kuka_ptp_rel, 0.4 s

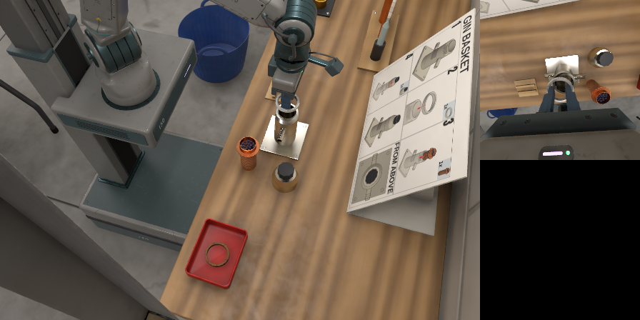R joints 38 19 40 106 -13 60 11, 512 -39 147, 0 1 -100, -6 -100 -1, 21. Torso joints 430. Camera 610 -613 889, -18 46 -87, 95 30 -4

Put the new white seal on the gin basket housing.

PTP_REL {A1 1.52, A2 1.19, A3 1.22, A4 0.37, A5 -1.39, A6 -0.67, A7 1.50}
GRIP(23.9)
